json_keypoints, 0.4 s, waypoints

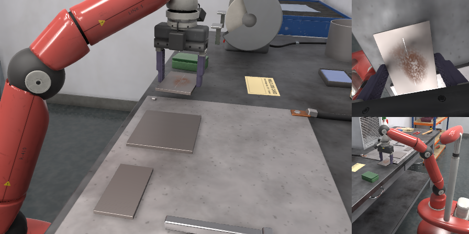R 419 249 940, 0 0 -100, 100 -9 0, 80. Camera 529 -441 1195, -15 88 -45, 98 18 3
{"arm": {"points": [419.2, 248.1, 1060.4, 369.5, 253.3, 940.5, 468.6, 243.9, 940.3]}}

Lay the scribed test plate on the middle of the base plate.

{"arm": {"points": [426.9, 97.2, 1071.1, 382.8, 98.7, 950.9, 472.5, 96.3, 951.4]}}
